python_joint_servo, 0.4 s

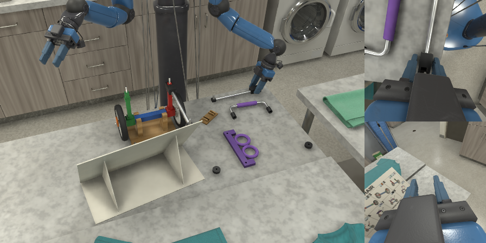R joints 29 -3 127 4 -59 -3, 527 -445 412, 82 -38 -43, -42 -91 0, 40. L joints 59 -9 81 15 -87 -138, 240 370 21, 8 -35 -93, -97 -24 0, 38. Torso joints 842. Base. Camera 1556 -111 1062, -73 7 -68, 10 100 0
right.servo_j([0.500, -0.058, 2.218, 0.065, -1.031, -0.060])
right.gripper.move(0.040)
left.servo_j([1.022, -0.155, 1.414, 0.256, -1.525, -2.401])
left.gripper.move(0.038)
torso.move(0.842)
base.move(0.000, 0.000, 0.000)

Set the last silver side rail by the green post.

left.servo_j([1.020, -0.156, 1.408, 0.257, -1.517, -2.401])
left.gripper.move(0.014)
